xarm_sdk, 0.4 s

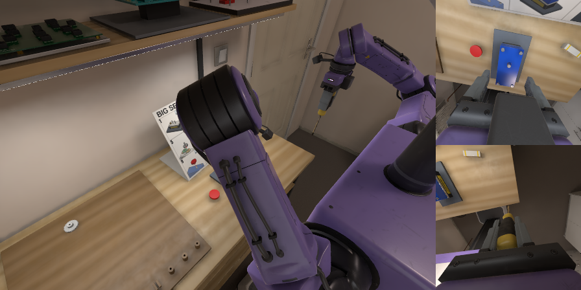R 319 -319 1140, 0 0 -100, 2 -100 0, 30. L 433 -6 1007, 0 0 -100, 10 -99 0, 78. Base. Camera 108 388 1523, 54 -49 -68, -67 -75 1
right.set_servo_cartesian([319.0, -319.3, 1139.9, 180.0, 0.0, 1.3])
right.set_gripper_position(268)
left.set_servo_cartesian([433.3, -5.9, 1007.3, 179.9, 0.3, 6.0])
left.set_gripper_position(707)
base.move(0.0, 0.0, 0.0)

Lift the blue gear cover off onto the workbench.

right.set_servo_cartesian([319.1, -319.3, 1140.0, 180.0, 0.0, 1.1])
right.set_gripper_position(185)
left.set_servo_cartesian([432.5, -5.5, 984.8, 179.9, 0.3, 6.0])
base.move(0.0, 0.1, 0.0)
